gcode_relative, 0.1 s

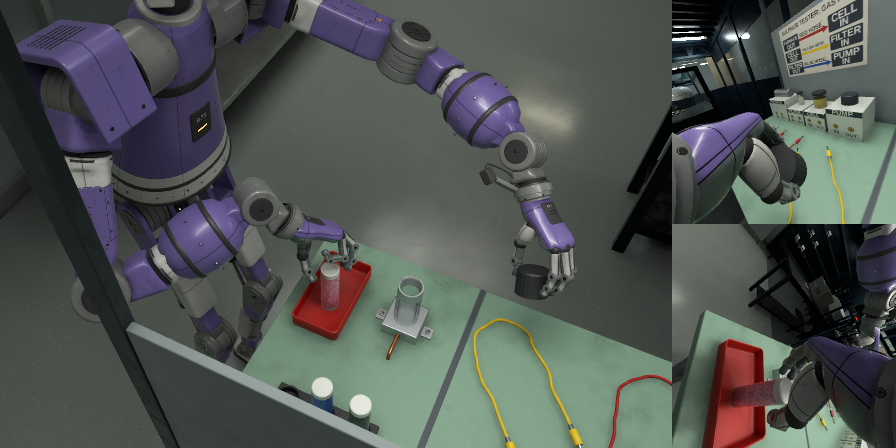R 353 -21 123, 37 -18 -91, 47 88 2, 53, tips 15 12 124, 24 81 125, 6 81 125, -10 40 66. L 686 120 206, 10 -41 -91, -92 31 -25, 52, tips 15 -15 124, 21 -81 126, 4 -82 126, -12 -76 122. Base. Camera 771 -612 1137, -36 53 -77, 82 58 1

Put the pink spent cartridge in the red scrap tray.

T1 G91 G1 X0.0 Y0.0 Z7.0 A0.0 B0.0 C0.0 S53.4
T2 G91 G1 X0.0 Y0.0 Z0.0 A0.0 B0.0 C0.0 S36.8
